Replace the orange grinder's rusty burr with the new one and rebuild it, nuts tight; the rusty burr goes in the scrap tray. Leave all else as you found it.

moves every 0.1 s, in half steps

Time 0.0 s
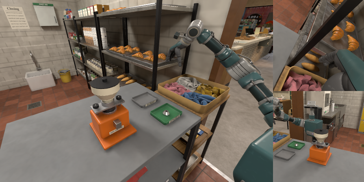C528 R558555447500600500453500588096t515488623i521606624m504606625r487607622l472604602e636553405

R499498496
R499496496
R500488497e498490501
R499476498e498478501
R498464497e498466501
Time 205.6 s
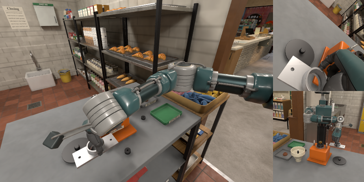C528 R465587321501600500438500579034t515514624i516580626m506545563r490542557l479541552e541543357

R504412565r500501499l500501499e525432537
R505420575e530450540
R505428584500502500500e534462542
R505440589e539474543
R505446595e537480542
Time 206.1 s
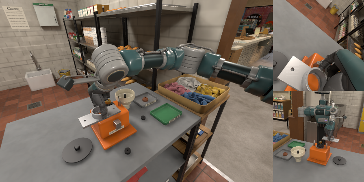C528 R466568343501600500439500579034t515514624i516580626m506545563r490542556l478541551e550529368

R506456596e540486542
R508472595e536492538
R506486588
R503504561
R502518531
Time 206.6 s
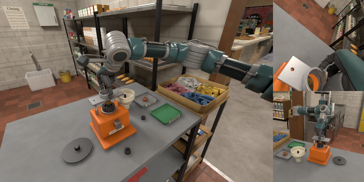C528 R467565364501600500439501579034t515514624i516580626m506545563r490542556l478542551e558528377

R500516508
R500506500
hold
hold
R502500496
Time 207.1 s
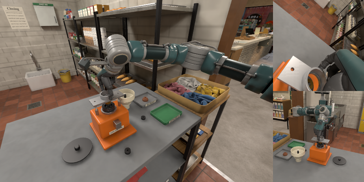C528 R467566365501600500439500579034t515514624i516580626m506545563r490542556l478542551e559529378

R503504494500502500500
R503506494
R503508494
R502508496
R500508497
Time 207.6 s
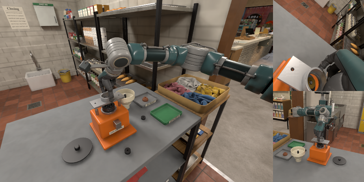C528 R467569365501600500439500580034t515514624i516580626m506545563r490542556l478542551e559530378

R500508497t502518498i501481497r500501500
R502508496
R502508496
R500508497
R500510497
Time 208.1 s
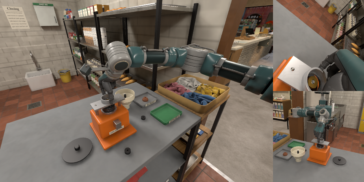C528 R467571365501600500439501580034t516514625i515579626m506545563r490543556l478541551e559532379

R502508496
R502508496
R501508499
R501508499
R500508497
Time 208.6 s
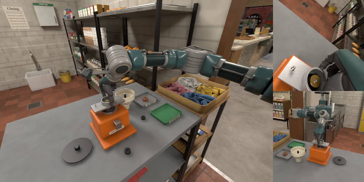C528 R467574365501600500439500580034t516514625i515579626m506545563r490543556l478541551e559533379

R502506496
R502504496
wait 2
Rt501513498i502486498
Rt500505500i500495500
R500498497t500499500i500501500
Rt500499500
Rt500498500i500502500
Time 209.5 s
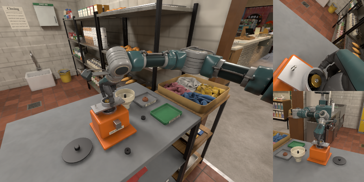C528 R467575365501600500439501580037t515511625i515582626m506545563r490543556l478541551e559534379

Rt500498500i500502500
Rt500495500i500506500m500500502r500499501l500499501
Rt500492500i500508500m500499506r500500503l501497503
Rr500499504l500499504
Rt500496500m500500506r500497504l500499503
Rm500500506r500498506l500501504
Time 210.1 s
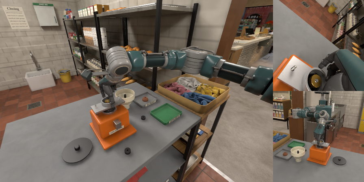C528 R467575365501600500439501580049t515503625i515590626m506544569r490541560l478540554e559534379

hold
R502494496l500500503
R502484496m500500501r500500502
R503472497
R514466503l501500501
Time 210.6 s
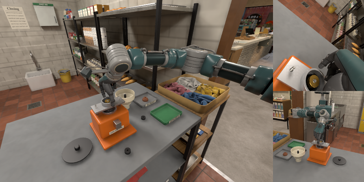C528 R468572365501600500439501580049t515503625i515590626m506544574r490540565l478539558e559533379

R529466511e526482519
R559478521e550486538
R581492530e567498550
R591510535l500499501e579510554
R593526533
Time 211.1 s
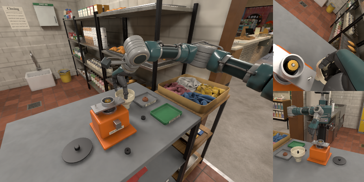C528 R484568372500600500439500580049t515503625i515590626m506544574r490540566l479539559e573531389

R587542530
R580554529t500502500i500499500
R570568524t500507500i500493500
R558580520500498500500t500511500i500490500e562538521
R544590514t500511500i500490500e549538517
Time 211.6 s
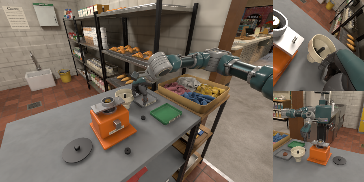C528 R504584380500600500439500579040t515509625i515584626m506544574r490540566l479539560e593540398

R531594509t500510500i500489500e535542508
R518584505t500508500i500495500e520542503
R508566500t500502500i500495500e508532500
R503538497t500502500e503516500
Ri500495499
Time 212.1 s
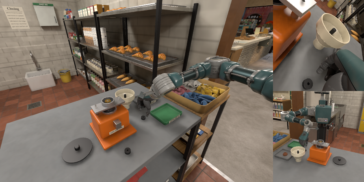C528 R508603381500600500439500579025t515518625i515574626m506544574r490540566l479539560e598548399

Rt500502500i500499500
hold
R500500497
R499510499
R499522499
R500530497
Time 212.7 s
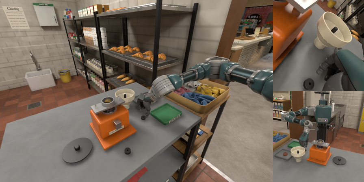C528 R508606381500600500439500579023t515520625i515573626m506544574r490540566l479539560e598549399

R501532499
R501528499
R502522496
R500510497
hold
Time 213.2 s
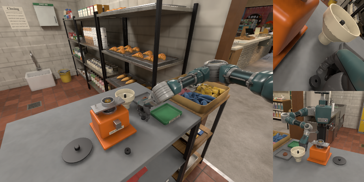C528 R508612381500600500439500579023t515520625i515573626m506544574r490540566l479539560e598552399

R500500497
Rt500503500i500495500
Rt500509500i500493500
Rt500511500i500493500
Rt500506500i500493500
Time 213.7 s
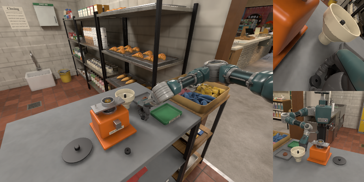C528 R508612381500600500439500579012t515528625i515567626m506544574r490540566l479539560e598552399

Rt500501499i500496499
Rt500506498i501491498m500500499r500500499l500501499
Rt501514496i502486496m500500497r500500497l501500497
Rt502518495i503484495
Rm500500497r500500497l501500497
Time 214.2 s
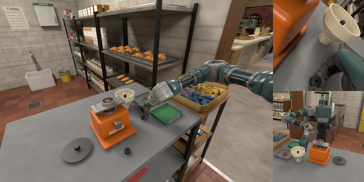C528 R508612381500600500439500579010t515529624i516564626m507544571r490540563l479539557e598552399

Rt502518495i503483495m500500497r500500497l501500497
Rm500500497
Ri502483494m500500497r500500497l500500498
hold
R500494497t502515496i501485495m500500497r500501497l500501498
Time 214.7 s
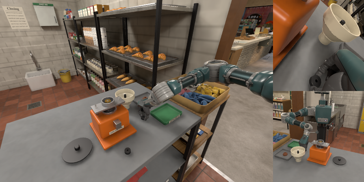C528 R508612381500600500439500579010t515529624i516564625m507544567r491540559l479539554e598552399

R500476497t502514496i502486496m500500497
R497454497m500500497l500501498
R490428496i502486496m500501498r499501499e493466501
R482412493e482456498
R469406488e470454495
